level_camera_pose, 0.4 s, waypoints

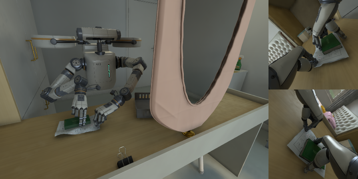R -291 420 608, -18 97 -14, 42 -6 -91, 96, tips 15 -9 124, 24 102 126, 6 102 126, -10 39 65, -21 39 59. L -185 423 563, -30 92 -24, 71 39 59, 0, tips 16 -45 124, 25 -48 125, 7 -46 125, -10 -43 56, -22 -42 51. Camera 438, 1 36 93, 100 -2 0
R427605402482597486542494409096t500500500i500500500m500500500r500500500l500500500 L454606391470592476571539559000t500500500i500500500m500500500r500500500l500500500

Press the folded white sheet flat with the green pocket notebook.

R427601402t500499500r500501501l501500500 L454603391470592476571539559000t501481491i495511495m497510494l501501500
